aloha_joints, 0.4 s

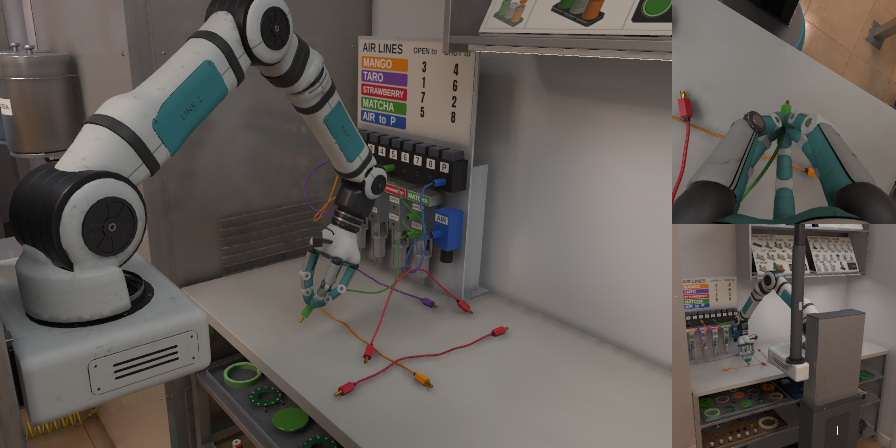R joints -18 49 90 10 66 -52, 507 186 80, -45 3 -89, 41 89 -17, 4, tips 0 -12 148, 9 -3 147, 5 7 146, -5 9 147, -8 -4 147. Torso joints 764. Base. Camera -85 -710 594, 55 77 -32, 81 -58 0
[-0.306, 0.847, 1.579, 0.183, 1.159, -0.908, 0.03, 0.000, -0.012, 0.148, 0.009, -0.003, 0.147, 0.005, 0.007, 0.146, -0.005, 0.009, 0.147, -0.008, -0.004, 0.147, 0.764, 0.000, 0.000, 0.000]

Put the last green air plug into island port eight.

[-0.285, 0.694, 1.723, 0.232, 0.998, -0.707, 0.00, 0.000, -0.008, 0.146, 0.004, -0.001, 0.144, -0.006, -0.006, 0.135, 0.001, -0.001, 0.141, 0.000, 0.000, 0.141, 0.764, 0.000, 0.000, 0.000]
